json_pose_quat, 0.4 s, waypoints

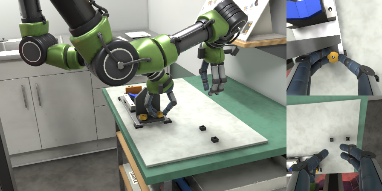R 588 -58 164, 0 0 -100, 2 -100 0, 27, tips 0 -23 145, 12 21 146, -12 22 146. L 463 63 49, 5 17 -98, 96 -29 0, 17, tips 0 17 144, 12 -17 146, -12 -18 146. Base. Camera 149 -814 487, 26 89 -37, 96 -29 -3
{"right": {"position": [0.588, -0.058, 0.164], "rotation": [0.001, -1.000, -0.011, 0.000], "gripper": 0.027, "thumb": [0.000, -0.023, 0.145], "index": [0.012, 0.021, 0.146], "middle": [-0.012, 0.022, 0.146]}, "left": {"position": [0.463, 0.063, 0.049], "rotation": [0.053, -0.799, -0.595, -0.071], "gripper": 0.017, "thumb": [0.000, 0.017, 0.144], "index": [0.012, -0.017, 0.146], "middle": [-0.012, -0.018, 0.146]}, "base": [0.000, 0.000, 0.000]}

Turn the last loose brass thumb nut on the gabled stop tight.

{"right": {"rotation": [0.005, -1.000, -0.011, -0.001], "gripper": 0.026, "middle": [-0.012, 0.021, 0.146]}, "left": {"rotation": [0.052, -0.802, -0.591, -0.073], "gripper": 0.018, "thumb": [0.000, 0.019, 0.144], "index": [0.012, -0.019, 0.146], "middle": [-0.012, -0.019, 0.146]}, "base": [0.000, 0.000, -0.001]}
